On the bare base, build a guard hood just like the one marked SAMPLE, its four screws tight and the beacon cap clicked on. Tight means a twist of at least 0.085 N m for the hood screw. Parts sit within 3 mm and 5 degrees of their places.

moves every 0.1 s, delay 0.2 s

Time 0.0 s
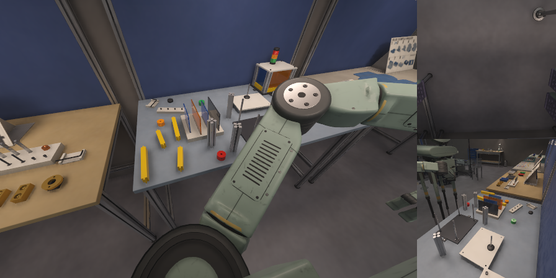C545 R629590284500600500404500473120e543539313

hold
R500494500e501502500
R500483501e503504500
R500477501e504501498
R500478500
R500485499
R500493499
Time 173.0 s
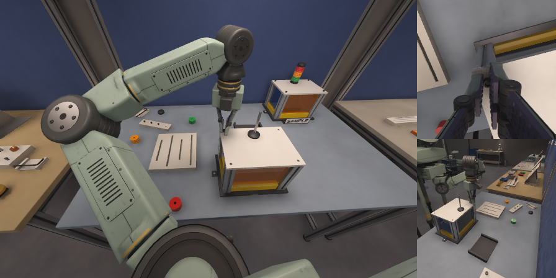C545 R513578345500600500595500468007e436545307

R501500500500560500500e500501501
R501500500500562500500e500498499
R501500500500562500500e500497498
R501500500500562500500e500501500
R501500500500560500500e501501501
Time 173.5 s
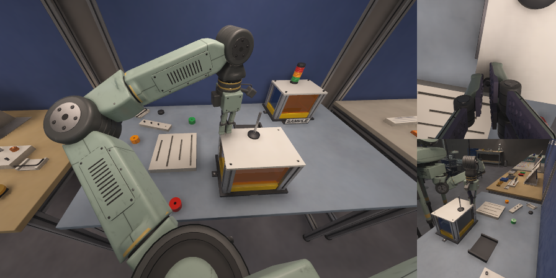C545 R513579345500600501512501401006e436546308

R501500500500560500500e500501501
R501500500500560500500e500501501
R500500500500560500500e500498499
R500500499500561500500e500497498
R500500499500560500500e500501500
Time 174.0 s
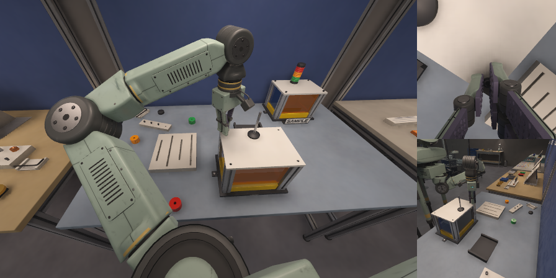C545 R514578345500600500416500446006e436546308

R500500500500562500500e500499499
R500500500500562500500e500507504
R500500500500562500500e500505503
R500500500500556500513e500507504
R500500500501535500500
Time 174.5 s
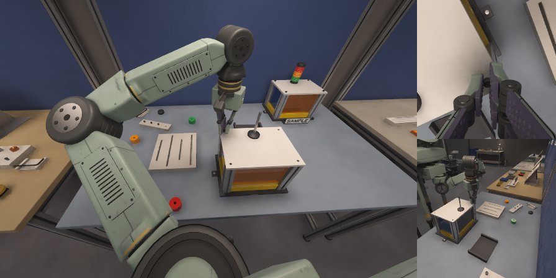C545 R514578344500600500415500552006e436546308

hold
R500501500500502500500
hold
hold
hold
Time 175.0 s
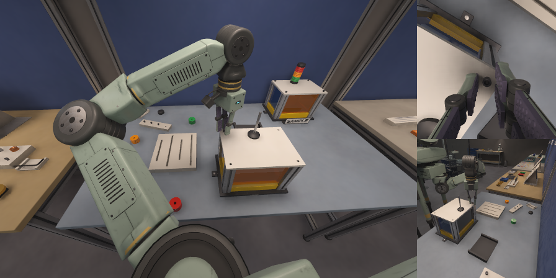C545 R513578344500600500444500583019e436549310

hold
R501501500500475500500
R501501500500450500500
R501501501500440500500e498472482
R500501501500439499500
R500501501500439499500e500485489
R500501501500438500500e500496497
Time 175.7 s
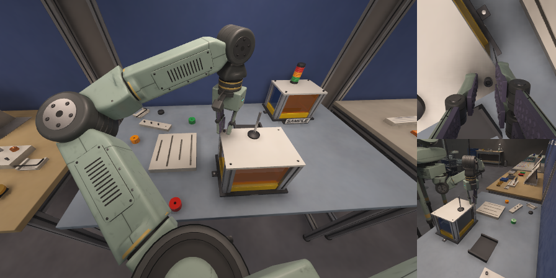C545 R514578344500600500408500539020e436541305

R500501501500438500500e501497499
R500501500500440500500e500498499
R499501500500439499500e498502500
R499501501500438499500e498505502
R499501501500440500500e499501500
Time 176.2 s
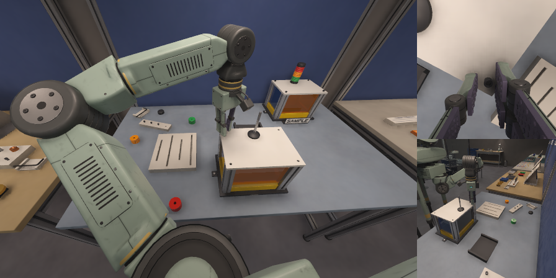C545 R514578345500600500424500435020e436536302

R500501500500439500500e500500499
R500501499500439500500e499502500
R500501500500439500500e499500499
R500501500500440500500e500497498
R500501500500440500500e500500500
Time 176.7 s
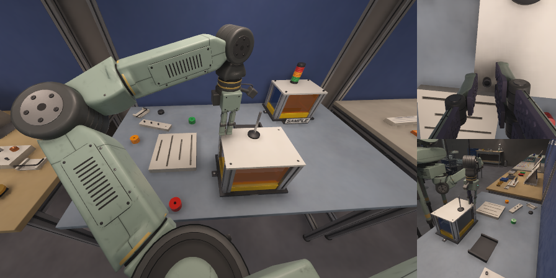C545 R513578345500600500527500404019e436537303

R500501500500439500500e499501500
R500501500500440500500e500498498
R500501500500438500500e500499499
R500501500500439500500e499504502
R500501500500440500500e499503502
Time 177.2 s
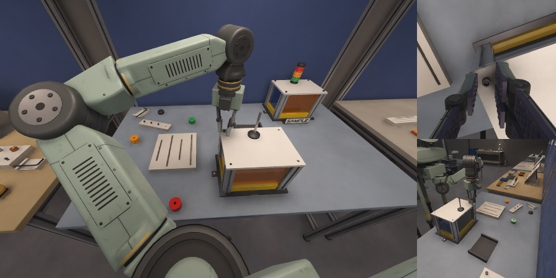C545 R513578344500600500596500471020e436536302

R500501500500439500500e500498499
R501501500500439500500e500499499
R501501500500439500500e500501501
R501501500500438500500e500496497
R501501500500443500500
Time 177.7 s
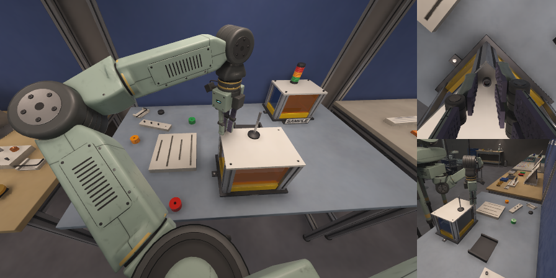C545 R513578344500600500560500580020e436536302

R500501500500464500500
R500501500500487500500
hold
hold
R500501500500501500490
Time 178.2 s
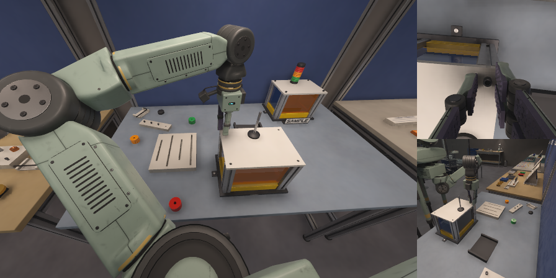C545 R513578344500600500486500599020e437531299

R500501501500501500490
R500501501500500500490
R500501500500500500490
hold
hold
